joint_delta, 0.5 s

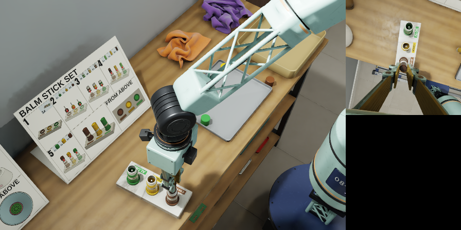R joints 36 28 104 0 48 46, 618 -422 158, 0 0 -100, -99 -15 0, 22. Torso joints 60. Camera 1027 -110 1194, -47 -35 -81, -61 79 1

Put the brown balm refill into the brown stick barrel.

R500506507500486500479
